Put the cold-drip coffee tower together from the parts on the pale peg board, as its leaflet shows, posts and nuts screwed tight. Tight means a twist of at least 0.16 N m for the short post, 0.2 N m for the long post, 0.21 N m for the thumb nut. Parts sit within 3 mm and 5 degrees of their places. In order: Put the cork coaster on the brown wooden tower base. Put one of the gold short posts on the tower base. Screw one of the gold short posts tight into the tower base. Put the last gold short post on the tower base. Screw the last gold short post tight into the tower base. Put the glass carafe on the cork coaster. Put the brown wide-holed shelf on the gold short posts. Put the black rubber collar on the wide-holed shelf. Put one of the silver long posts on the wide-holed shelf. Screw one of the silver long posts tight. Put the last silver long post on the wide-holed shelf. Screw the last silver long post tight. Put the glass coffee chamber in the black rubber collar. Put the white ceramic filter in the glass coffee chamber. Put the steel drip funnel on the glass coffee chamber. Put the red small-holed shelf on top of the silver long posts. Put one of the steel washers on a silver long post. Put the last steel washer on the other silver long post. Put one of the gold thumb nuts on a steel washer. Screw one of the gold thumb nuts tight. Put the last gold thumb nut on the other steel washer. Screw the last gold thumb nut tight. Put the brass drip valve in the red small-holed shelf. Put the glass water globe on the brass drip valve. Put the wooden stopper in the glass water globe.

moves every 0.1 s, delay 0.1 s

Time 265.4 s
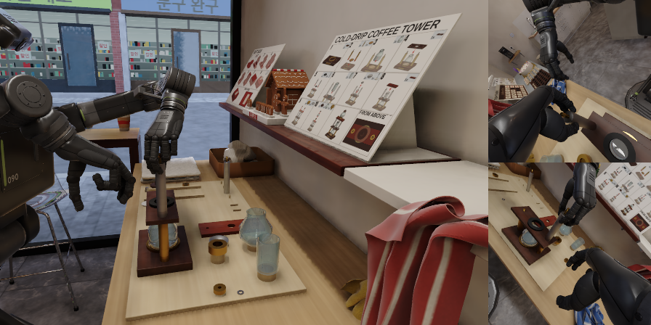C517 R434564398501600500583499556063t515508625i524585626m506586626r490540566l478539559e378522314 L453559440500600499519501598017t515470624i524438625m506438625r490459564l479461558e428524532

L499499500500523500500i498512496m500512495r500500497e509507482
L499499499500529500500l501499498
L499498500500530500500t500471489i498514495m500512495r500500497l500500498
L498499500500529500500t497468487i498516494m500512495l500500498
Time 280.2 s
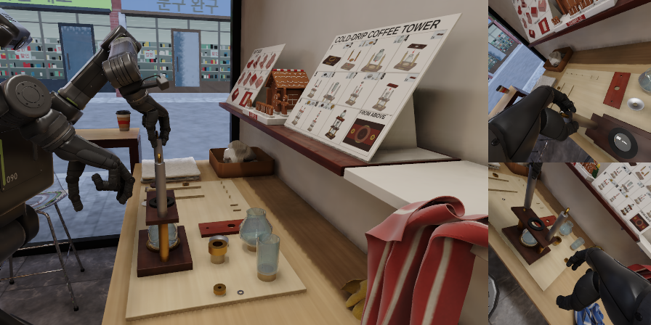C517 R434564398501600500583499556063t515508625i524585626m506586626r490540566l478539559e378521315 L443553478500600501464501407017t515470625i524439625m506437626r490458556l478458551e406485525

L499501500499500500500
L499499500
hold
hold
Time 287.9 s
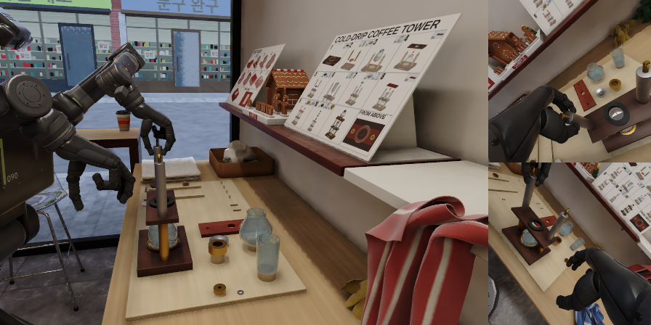C517 R434564398501600500583499556063t515508625i524585626m506586626r490540566l478539559e377521315 L443559478499600501400500491018t517473624i524440625m506440625r490460564l479461557e400500553

L499498501499553499500r500500497l501499498
L499499501499550499500t498489498r500500497l500500498
L499499501499547500500r500500497l500500498
L499499501499547500500e501534514
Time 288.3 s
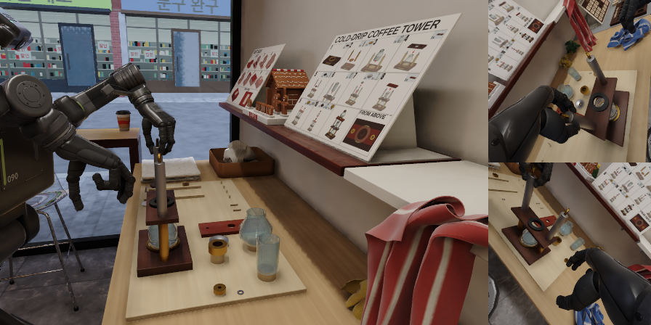C517 R434564398501600500583499556063t515508625i524585626m506586626r490540566l478539559e377521315 L442558478501600501421500561018t516473624i524440625m506440626r491460560l479460554e394514566

L500499501499547500500t498489497r500499497l500499498e512537506
L500499501500548500500e520536499
L500499502500551501500
L500499502500554501500r499499499l500499499
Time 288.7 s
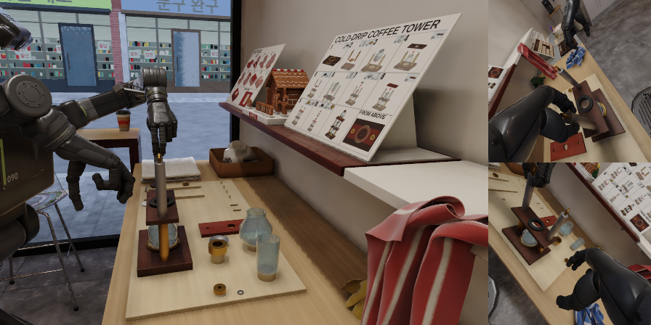C517 R434564398501600500583499556063t515508625i524585626m506586626r490540566l478539559e377521315 L442558478501600501479499598018t516472624i524440626m506440626r491459557l479459552e401527566

L500499502499557501500e532510477
L500499502499559501500
L500499502500561501500r500499499l500499499e538503462
L500499502500557500500
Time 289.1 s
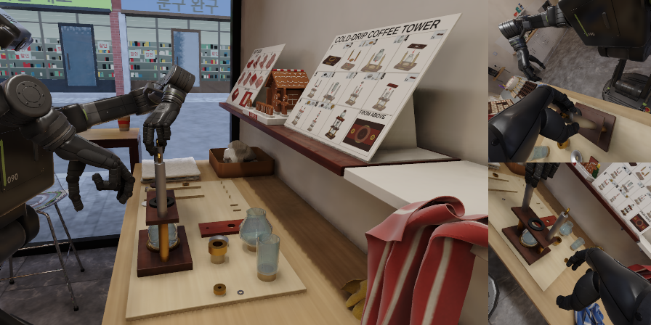C517 R434563398501600500583499556063t515508625i524585626m506586626r490540566l478539559e377521315 L442558478500600500559500580017t516472624i524440626m506439626r490458557l478458551e415531554

L500499501500541501500t497491497r500499499
L501499501500525501500
hold
hold
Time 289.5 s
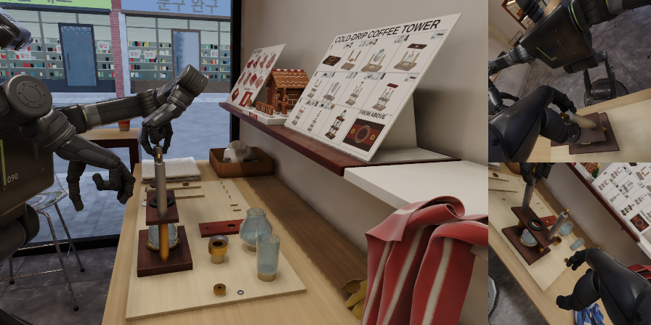C517 R434564398501600500583499556063t515508625i524585626m506586626r490540566l478539559e378521315 L442559478500600499587501549018t515472624i524440626m506439626r490458556l478458551e422532546

L500499501501501500500
hold
L501499501500500500500
L501499501500497500500t499494499i499505499m500505498
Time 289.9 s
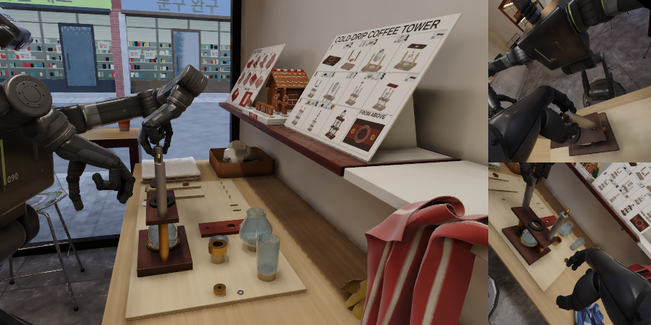C517 R434564398501600500583499556063t515508625i524585626m506586626r490540566l478539559e378521315 L442559478500600500587500548018t515472624i524440626m506439626r490458556l478458551e422532545

L500499501500490500500t500499500i500501500m500501500e494497508
L500499501500479500500t500501500i500499500m500499500
L501499501500461500500t500501500i500498500m500499500
L501499501500446500500t500502500i500498500m500499500e468495536
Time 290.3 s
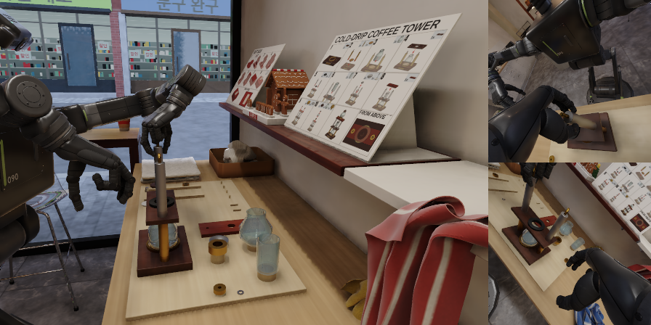C517 R434564398501600500583499556063t515508625i524585626m506586626r490540566l478539559e378521315 L442559478500600500568500574021t514474624i525438626m506437626r490458556l478458551e417531552

L500499501500440500500t500503500i500498500m500498500
L499498501499440500500t500505500i499494499m500493499r500501502l500501501
L499499501499443499500t501502500i499493499m500493499r500503503l501502505
L499499500499446499500t501499500i499495499m500496499r500502506l500501503e470486518
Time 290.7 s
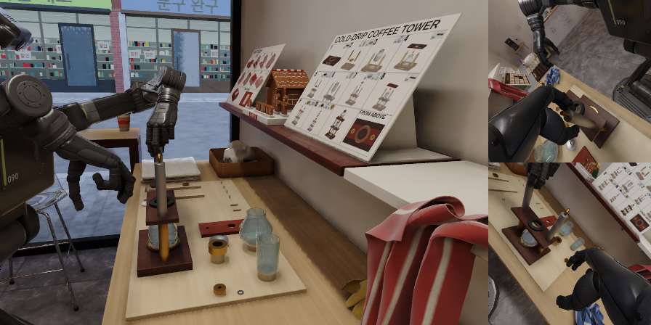C517 R434564398501600500583499556063t515508625i524585626m506586626r490540566l478539559e377521315 L442559479500600501489499599031t515477624i524432625m506431626r490459558l478459553e403528565

L499498500499449500500i500499500r500501504l500502505
L499498500499450500500t500499500r500500503l500500503e485481504
L500499500499451500500r500500502l500500502
L500499500500452499500r500500502l500500502e502474489
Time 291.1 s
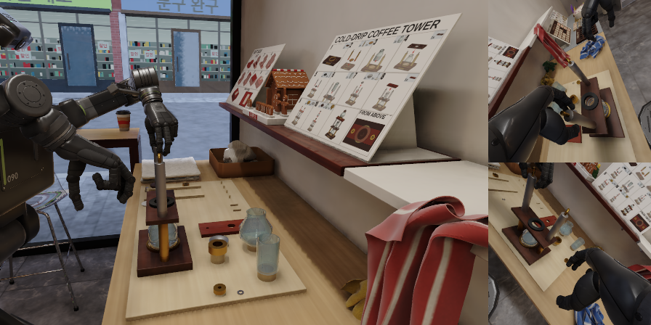C517 R434564398501600500583499556063t515508625i524585626m506586626r490540566l478539559e377521315 L442559479500600500425500566030t515476624i524430625m506430625r490460562l478460557e396521568

L500499500500451500500r500500502
L500499500500449500500r500500502
L500499500500446500500i500501500m500501500r500500502l501501501e523464461
L500500500501443500500t500496500i500505500m500505500
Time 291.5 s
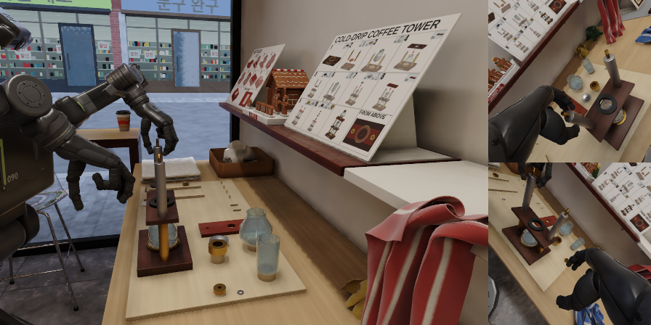C517 R434563398501600500583499556063t515508625i524585626m506586626r490540566l478539559e377521315 L442559479500600499400500498030t515476624i524431625m506430625r490460565l478460559e402508557

L500499500501440501500e525464445
L500500499501439501500t500496500i500505500m500505500e517462441
L499499500501440501500t500501500i500505500m500505500e504458439
L499498501501452500500i500505500m500505500e500470452
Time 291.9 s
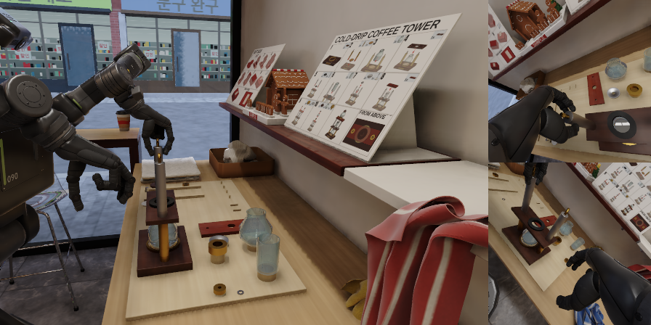C517 R434564398501600500583499556063t515508625i524585626m506586626r490540566l478539559e378521315 L443559479500600500437500422022t515474624i524437625m506437625r490460566l479461559e408492533

L499498501501468500500i500505500m500505500e499482468
L499500501500488501500i500506500m500500499e495488484
L499499501500507501500t501496499i499502499m500502498
L498500501500529500500t501491498i499503498m500504498r500499498l500500498e490500518
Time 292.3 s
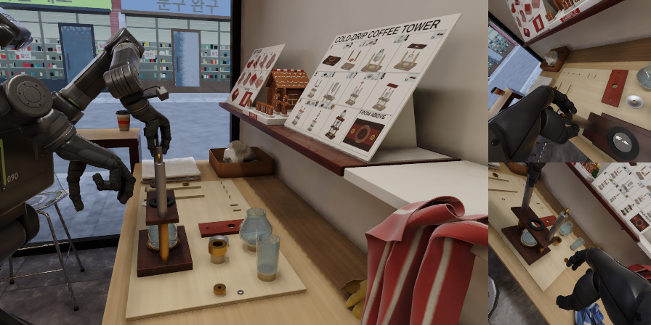C517 R434564398501600500583499556063t515508625i524585626m506586626r490540566l478539559e378521315 L443558479500600501457500410020t515475624i524441626m506438625r490460566l479461559e407486526

L498500500500548500500r500500497l501500497e490513540
L498499501500558500500t499492499i499504499m500504499r500500497
L499499501499560500500t499492498i499505498m500506498r500500497l501499497
L499499501499559500500t499491498i499506498r500500497e480535557
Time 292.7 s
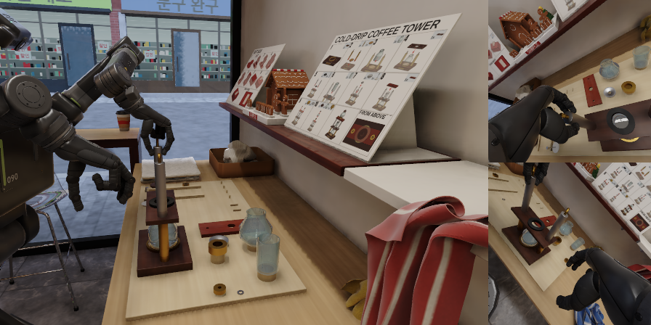C517 R434564398501600500583499556063t515508625i524585626m506586626r490540566l478539559e378521315 L443559478500600500406500467018t516473624i524440625m506439625r490460562l479461556e402495546

L499499501500557500500t498490498r500500497l500500498
L499499501500554499500r500500497l500500498
L499499501499550499500l500500498
L499499501499547500500r500499498l500499498e489530523
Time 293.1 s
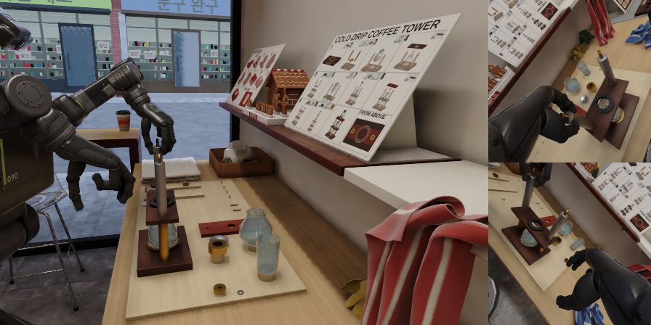C517 R434564398501600500583499556063t515508625i524585626m506586626r490540566l478539559e377521315 L442559478501600501410500544018t516472624i524441625m506439625r490460559l479460553e395511564

L500499501499546500500e497529515
L500499502499547500500e510538508
L501499502500547500500r499499499l500499499e518539503
L501499502500550501500
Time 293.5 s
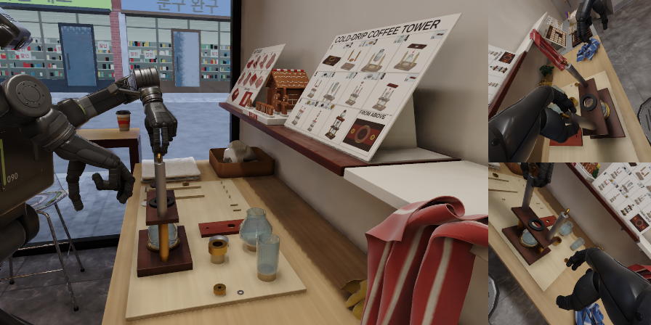C517 R434563398501600500583499556063t515508625i524585626m506586626r490540566l478539559e377521315 L442558478501600501458500591018t516472624i524440625m506438625r490459557l479459552e398524568

L500499501500552501500
L500500501499556501500t497491497r500499499
L500500502499560501500
L501500502500561501500e538503463
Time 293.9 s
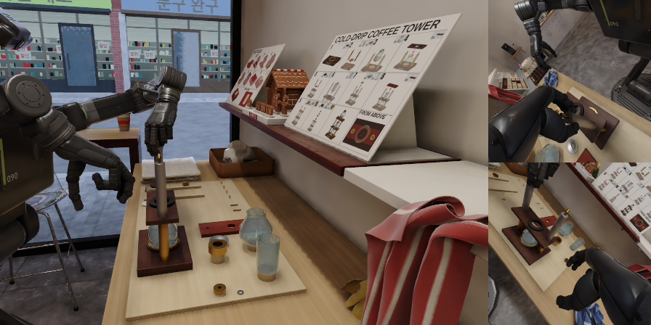C517 R434564398501600500583499556063t515508625i524585626m506586626r490540566l478539559e377521315 L442559478501600500537500593018t515472624i524440625m506438625r490458556l478459551e411531559

L501499501500558501500
L500499501500544501500
L500500501500527501500
L500499501500513500500
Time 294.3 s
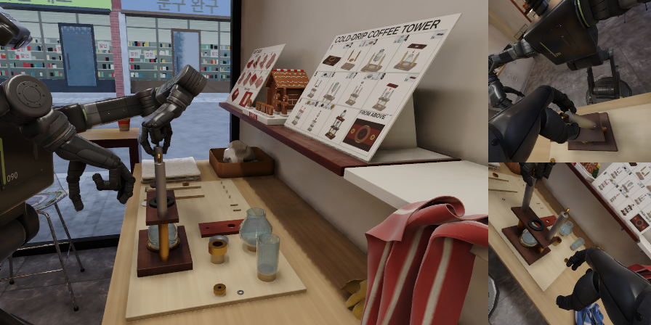C517 R434564398501600500583499556063t515508625i524585626m506586626r490540566l478539559e378521315 L442559478500600499585501552018t515472624i524440625m506438625r490458556l478459551e421531547

hold
hold
Lt499491498m499508497r500499499
L500499500500499500500t499494499i499504499m500506498
L500499500500492500500t500498500i500501500m500502500r499500500
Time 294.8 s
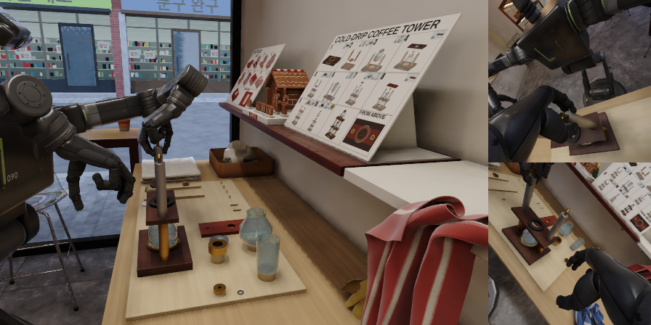C517 R434564398501600500583499556063t515508625i524585626m506586626r490540566l478539559e377521315 L442559479500600499587500549018t515472624i524440625m506438625r490457556l478459551e422531546

L501499500500482501500t500501500i500499500m500499500r500501500e492497511
L501499500500464501500i500499500m500499500
L500499500501448500500t500502500i500498500m500498500
L499499501500441500500t500503500m500497500e463494538
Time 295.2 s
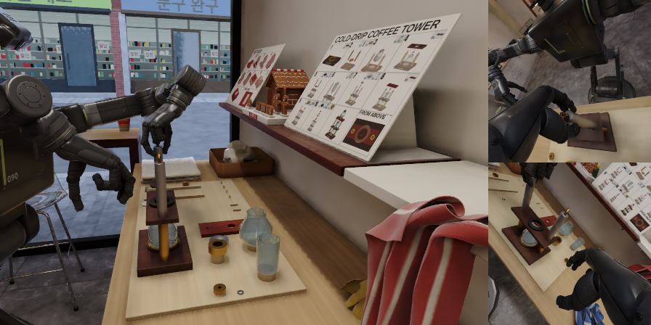C517 R434564398501600500583499556063t515508625i524585626m506586626r490540566l478539559e377521315 L442559478500600500563500577021t514473624i525437626m506437626r490458556l478459551e415531555

L499499501499439500500t500504500i499497500m500496500
L499499501499443500500t500502499i499497499
L499499500499445500500t500499500e469488520
L500499500499448499500t500499500i500496499m500497499r500501502l500501501
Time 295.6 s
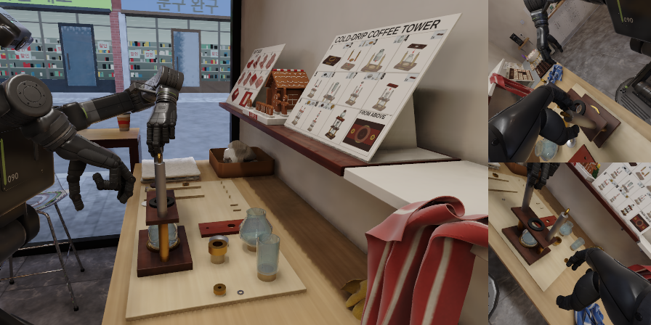C517 R434564398501600500583499556063t515508625i524585626m506586626r490540566l478539559e377521315 L442559478500600500483500599028t514476624i524434625m506433626r490458556l478459551e400527567

L500499500500450499500i500497500m500498499r500501506l500501503e483481506
L499499500500451500500r500501505l501503504
L499498499500452500500t501500500l501501505
L500499500500451500500r500500502
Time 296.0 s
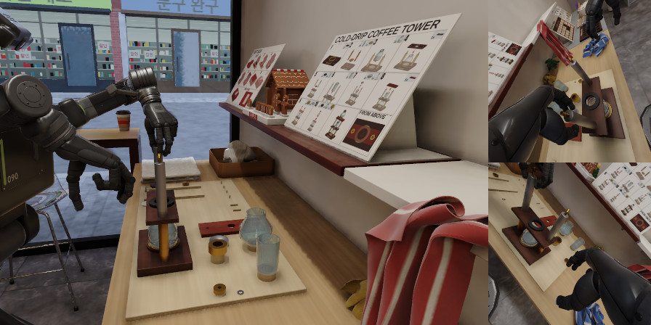C517 R434564398501600500583499556063t515508625i524585626m506586626r490540566l478539559e378521315 L442559479500600500422500562030t514476624i524431625m506431625r490460561l479461555e397518566

L500499500500449500500r500500502l500500503e516467474
L500499500500447500500r500500502
L500499500501444500500t500496500i500504500m500504500r500500503l500500502e523460454
L500500500501441500500r500500503
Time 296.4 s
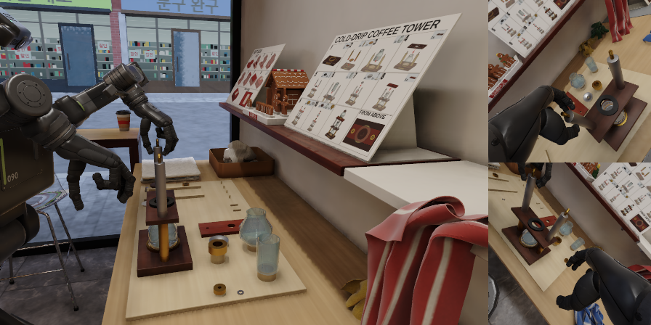C517 R434563398501600500583499556063t515508625i524585626m506586626r490540566l478539559e378521315 L442558478500600499400500492030t515475624i524431625m506431625r490460564l479461558e404504552

L500499500501439500500i500504500m500504500e521467443
L500499500501440501500t500502500i500504500m500505500e507460440
L499499501501448501500i500504500e499465448
L499498502501464500500i500504500m500505500e497478465
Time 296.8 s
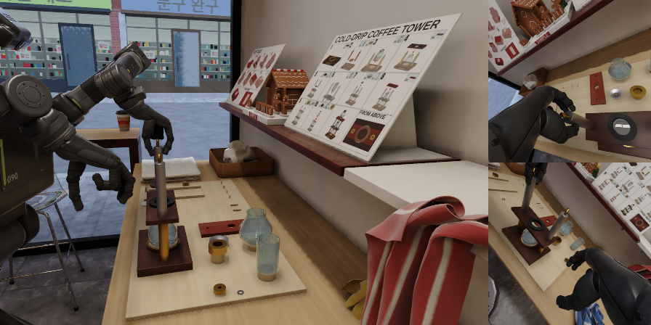C517 R434564398501600500583499556063t515508625i524585626m506586626r490540566l478539559e378521315 L443559478500600500442500419023t515474624i524437625m506437625r490460566l478461559e408489530

Li500504500m499500500
L499499501500504500500i500504500m500500499
L499500501500524501500i500505500e493501515
L499500500500544501500t500497500i499501500m500503500
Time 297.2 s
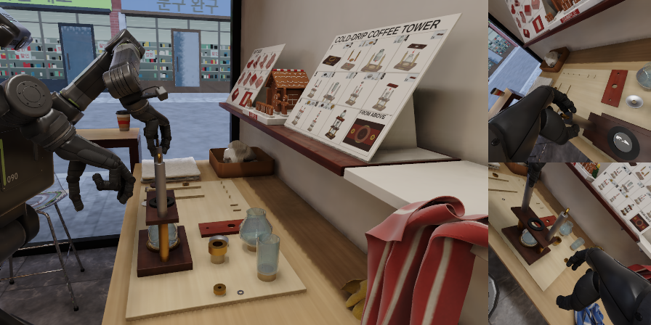C517 R434564398501600500583499556063t515508625i524585626m506586626r490540566l478539559e378521315 L443559479500600501453501412021t515475624i524440626m506437625r490460566l478461559e407487529

L499500500500556500500t501492499i499502499m500505499r500500497l500500498
L498499501499561500500t501490498i499503498m500505498l501500497e481526558
L498499501499560500500t500491498i499505498m500505498r500500497
L499499501500558500500t499491498i499506498r500500497l501499497
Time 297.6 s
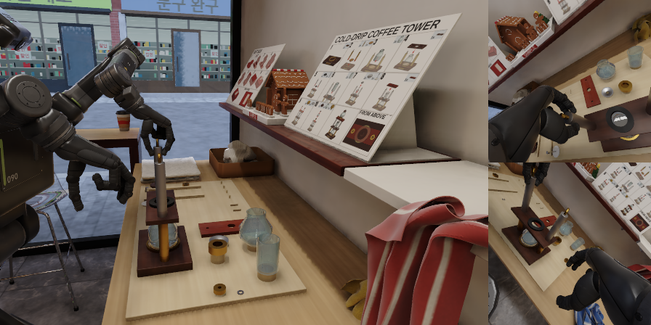C517 R434564398501600500583499556063t515508625i524585626m506586626r490540566l478539559e377521315 L443559478500600500404500472018t517473624i524440625m506439625r490460563l479461557e400497551

L499499501500555499500r500500497e481540545
L499499501499551499500t498492498r500500497l500500498
L499499501499549500500r500500497l500500498
L500499501499546500500
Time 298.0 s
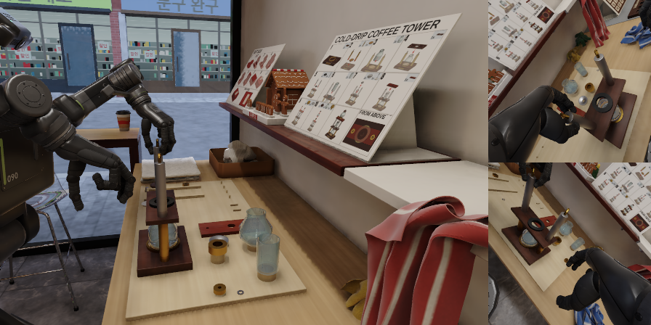C517 R434564398501600500583499556063t515508625i524585626m506586626r490540566l478539559e377521315 L442559478500600501412500548018t517472624i524440625m506439625r490460560l479460554e394513565

L500499501499546500500t498492498r500499497l500499498e507536510
L500499502499547500500e517540503
L500499502499549501500
L500499502500551501500t498492498r499499499l500499499
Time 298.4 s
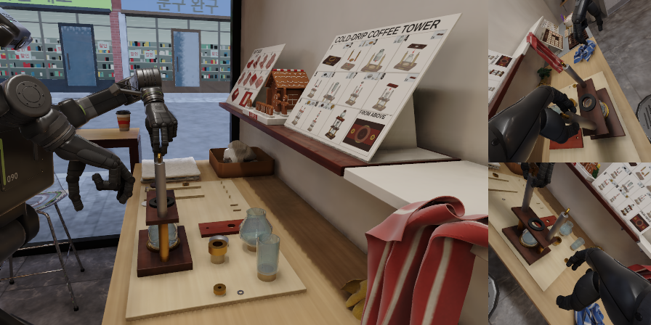C517 R434564398501600500583499556063t515508625i524585626m506586626r490540566l478539559e377521315 L442559478501600500463500593018t516472624i524440625m506439625r490459557l479459552e399526567

L500499502500556500500
L501499501500559500500
L501499501500561501500t497493498m500506497r500498499e539506464
L500499501500560501500
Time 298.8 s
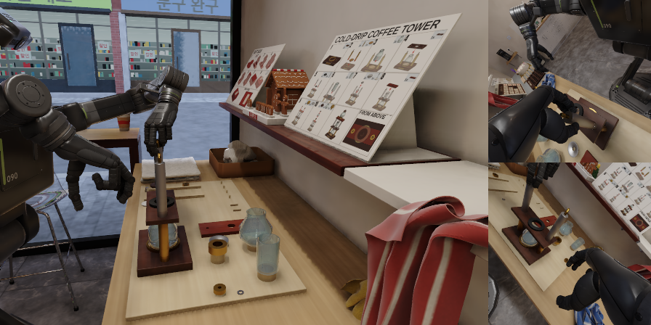C517 R434564398501600500583499556063t515508625i524585626m506586626r490540566l478539559e377521315 L442559478501600500543500590018t516472624i524440625m506438625r490458556l478458551e414530556

L500499501500547501500e527500467
L501499501500531501500
L500499501500516501500
hold
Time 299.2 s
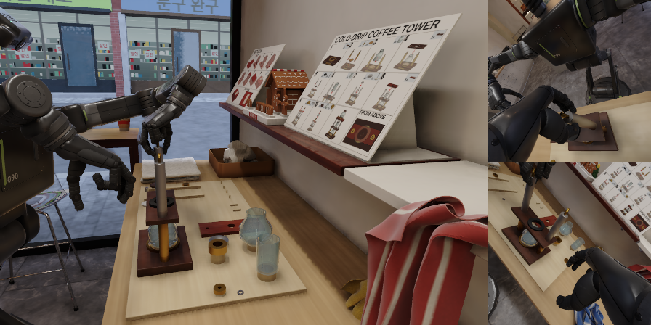C517 R434564398501600500583499556063t515508625i524585626m506586626r490540566l478539559e378521315 L442559478500600499586500551018t515472624i524440625m507438625r490457556l478458551e422531546

hold
L501499500501492500500t499493498i499505498m499505498
L501499500501482500500t500497499i499502499m500502499
L501499500500464500500t500501500i500499500m501500500e480499526
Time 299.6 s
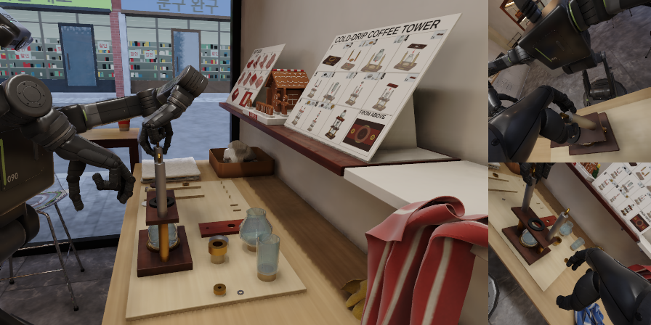C517 R434564398501600500583499556063t515508625i524585626m506586626r490540566l478539559e378521315 L442559478500600500583500555018t515472624i524440625m506438625r490457556l478458551e420531548

L501499501500448500500t500502500i500499500m500499500
L501499501500440500500t500502500i500499500m500499500e462494539
L500498501499439500500t500503500i500499500m500498500
L499498501499442500500t500504500i499498499m500497499
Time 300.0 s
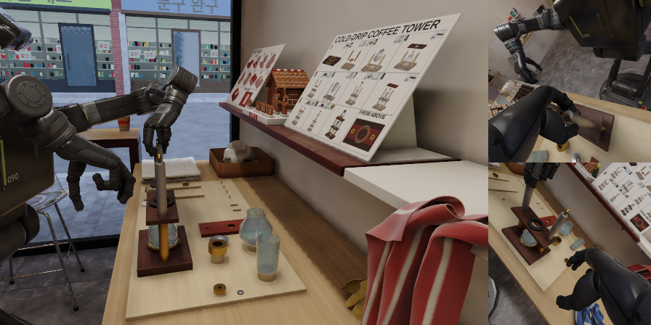C517 R434563398501600500583499556063t515508625i524585626m506586626r490540566l478539559e377521315 L442559478500600501524499597023t514474624i525437626m507436625r490457556l478458551e406529562

L499499501499445500500t500501500i499498499
L500499500499447499500t500499500m500498500e475483512
L500499500499450499500i500499500
L500498500499451500500
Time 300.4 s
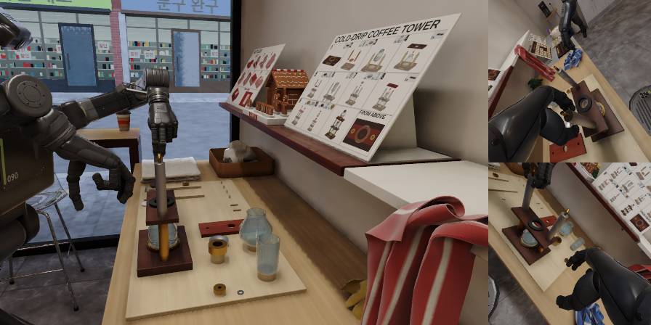C517 R434564398501600500583499556063t515508625i524585626m506586626r490540566l478539559e378521315 L442559479501600500448500585027t514476624i524434625m507433625r490457556l478458551e396523568

L500499499500452500500i500497500m500498500r500502502l500501502e502475490
L500499499500451500500i500497500r500501504l501502503
L500499500500449500500m499499500r500502507l501502505
L500499500500447500500t500501501l500501503e521463463
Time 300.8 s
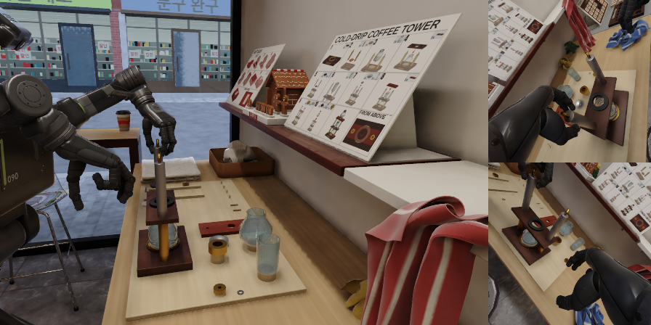C517 R434564398501600500583499556063t515508625i524585626m506586626r490540566l478539559e378521315 L442559479500600500405500530029t515475624i524432625m507431625r490458559l479460554e399512562

L499499500501444500500t500497501i500504501m500504501r500501506l500501505
L499499500501441501500m500504500
L499500500501440501500t501495500i500505500m500505500e521468443
L499500500501440501500t501499500i500507500m500506500e506458439
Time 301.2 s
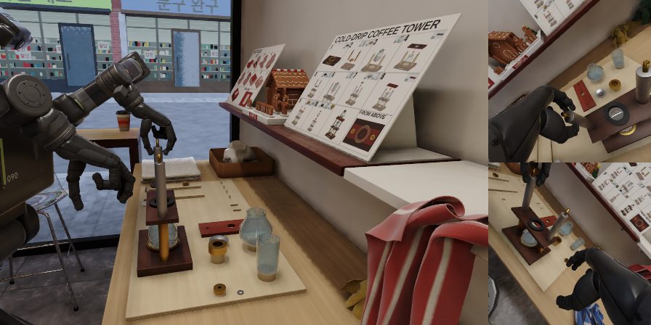C517 R434564398501600500583499556063t515508625i524585626m506586626r490540566l478539559e378521315 L442559479500600499413500450024t514473625i524435626m506435625r490459566l478461559e409497541

L499499501501448500500i500507500e498463447
L499498501501464500500i499506500e498478465
Lt500496499i499502499m500502499
L499499502500504501500t501491498i499503498m499505498r500500499l501499499e496496500
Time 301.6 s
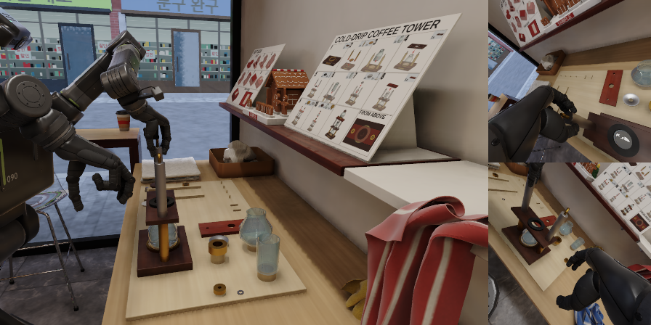C517 R434564398501600500583499556063t515508625i524585626m506586626r490540566l478539559e378521315 L443559479500600501461501408020t515474625i524440626m507437626r490459566l478461559e408487526

L499499501500524501500t501487497i499505498m499507497r500500497l501500497e492501516
L499499501500544500500t501490498i499504499m500505498l501500497
L499499501500556500500t499490498r500500497l501500497e486518550
L499499501499560500500t499489497i499505498m500505497r500500497l501500497
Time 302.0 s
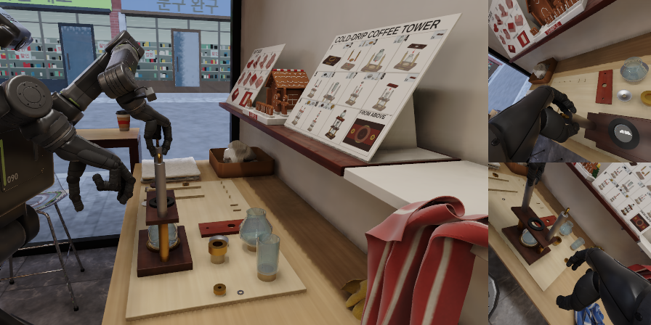C517 R434564398501600500583499556063t515508625i524585626m506586626r490540566l478539559e378521315 L443559478500600501425500434018t516472625i524440626m506439626r490460563l479461557e404490539

L499500501499560500500t499487497i499506498m500506497e480534558
L499500502500558499500r500500497l500500498
L499500502500555499500t498488497l500499498
L499500502500551500500r500499497e483537536
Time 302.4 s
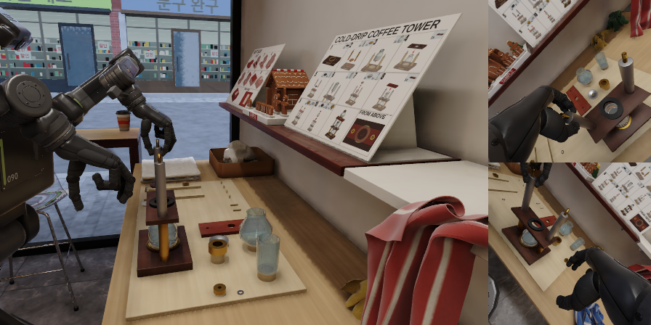C517 R434564398501600500583499556063t515508625i524585626m506586626r490540566l478539559e377521315 L442559478500600501401500513017t517472625i524440626m507438625r490460560l479461554e396506560

L500500502499549500500
L500500502499547500500t497489497l500499499
L501499502499546500500r499499498e508537510
L501499501500547500500e519539502
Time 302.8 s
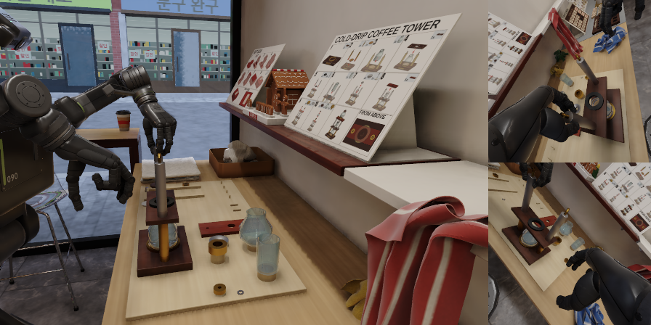C517 R434564398501600500583499556063t515508625i524585626m506586626r490540566l478539559e377521315 L442559478501600501433500574018t516471625i524440626m507438625r490459558l479459552e395519568

L501500502499550501500r500499499l500499499
L501500502499552501500
L501499501500555500500
L501499501500559500500
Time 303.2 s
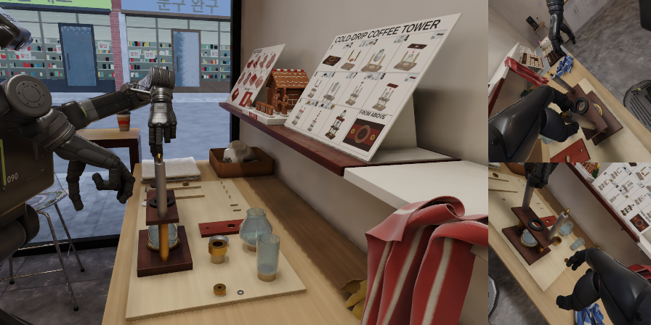C517 R434563398501600500583499556063t515508625i524585626m506586626r490540566l478539559e377521315 L442559478501600500501500600018t516471624i524439626m507438625r490458556l478458551e406529563

L501500501500560501500e538506465
L500500501500560501500
L500499501500547501500e528500466
L501500500500531501500
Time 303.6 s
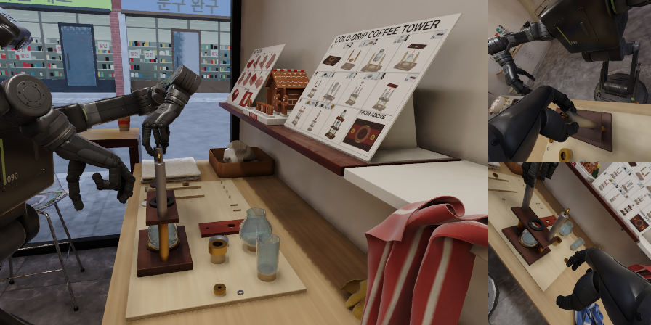C517 R434564398501600500583499556063t515508625i524585626m506586626r490540566l478539559e378521315 L442559478501600499575500566018t515471624i524439626m507438625r490458556l478458551e420531549

L500500500500516501500
hold
hold
L500499500500493500500t498491498m499506498r499499499
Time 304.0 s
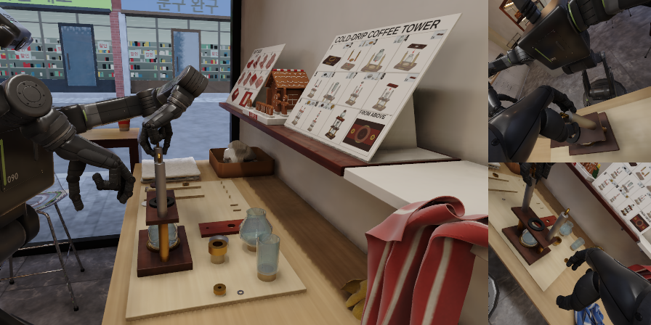C517 R434564398501600500583499556063t515508625i524585626m506586626r490540566l478539559e378521315 L442559479500600499587501549018t515471624i524439626m507438625r490458556l478458551e422531546

L500499500500482500500t499496499i500502499m500503499r500499500
L500499500500464500500t501500500i500499500m501500500r500501500e480496525
L501499500500448500500t501501500m500499500r500501500
L501500500500441500500t501502500i499498500m500499500
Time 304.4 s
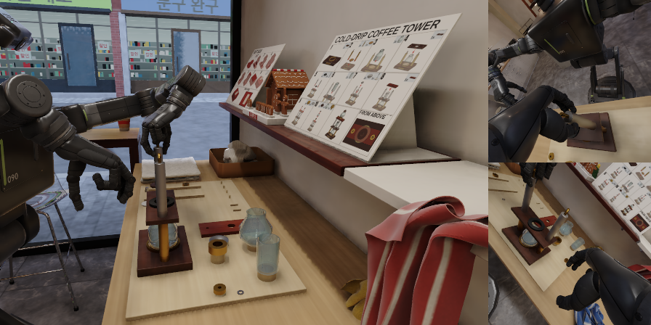C517 R434564398501600500583499556063t515508625i524585626m506586626r490540566l478539559e377521315 L442559478500600500563500577020t515472625i525438626m507436626r490458556l478458551e414530555

L500500500500440500500t500502500i499498500m500498500e463495534
L500499500499442500500t500504500i500496500m500495500r500500501
L499498500499445499500i500493499r500500503l500501501
L499499500499448500500t500502500i500495499m499497499r500501504l501502505e474482513
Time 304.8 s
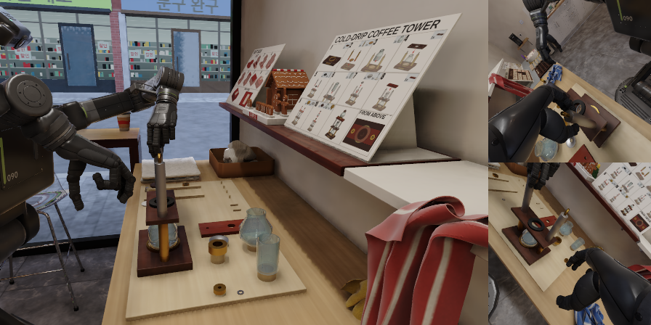C517 R434563398501600500583499556063t515508625i524585626m506586626r490540566l478539559e377521315 L443559478500600500484500599027t515475625i524434626m507433626r490458557l478458551e400527567

L499498500499451500500i500498500r500501507l500501504
L499499500500452500500r500501505l500501503
L499499500500453499500t500499500r500501504l501502503
L500499500500452499500r500500502e508473484
